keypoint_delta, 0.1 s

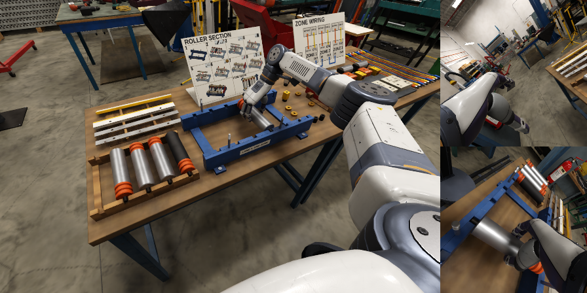R 140 464 616, 10 99 10, -88 14 -45, 40, tips 16 19 124, 24 75 125, 7 75 125, -10 43 56, -22 42 51. L -530 164 88, -19 91 38, 41 42 -81, 96, tips 15 12 123, 21 -106 124, 4 -106 125, -13 -107 122, -28 -104 102. Base. Camera 538, 0 72 69, 100 0 0

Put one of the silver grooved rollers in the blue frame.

R500502499487502495513498508t502535489i498480495m499482494r500499501l500500500 L500500499500500500500500500 B500500500
